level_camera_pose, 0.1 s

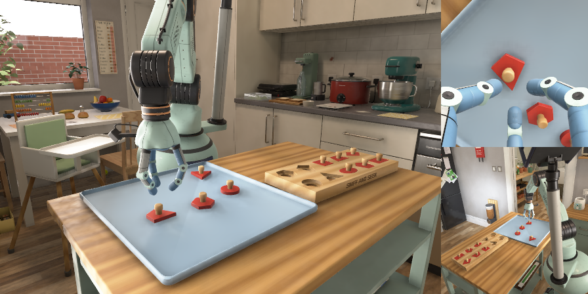R -134 264 652, 1 100 0, 47 -1 88, 33, tips 0 -25 146, 21 12 146, -21 13 146. Base. Camera 1224, 0 26 97, 100 0 0
R466566413501600500547499588033t500500500i500500500m500500500 B500500500

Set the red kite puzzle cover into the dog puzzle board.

R465570411500600500547500588033t500499500
